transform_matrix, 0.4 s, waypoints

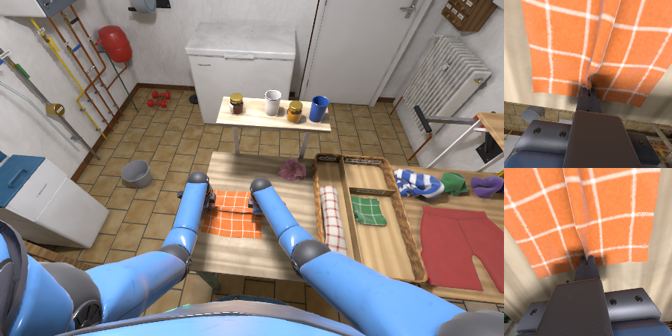R 507 17 13, 0 0 -100, 100 0 0, 2. L 513 247 13, 0 0 -100, -100 0 0, 2. Base. Head 6 54. Camera 101 7 917, 58 6 -81, 10 -99 0
right matrix: -0.004 1.000 0.002 0.507 1.000 0.004 0.003 0.017 0.003 0.002 -1.000 0.013; gripper: 0.002
left matrix: 0.002 -1.000 0.000 0.513 -1.000 -0.002 -0.002 0.247 0.002 0.000 -1.000 0.013; gripper: 0.002
base: 0.000 0.000 0.000
head: 0.100 0.946

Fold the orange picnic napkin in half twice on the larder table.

right matrix: -0.004 1.000 0.005 0.508 1.000 0.004 0.003 0.015 0.003 0.005 -1.000 0.034; gripper: 0.003
left matrix: 0.002 -1.000 0.003 0.513 -1.000 -0.002 -0.002 0.248 0.002 -0.003 -1.000 0.034; gripper: 0.003
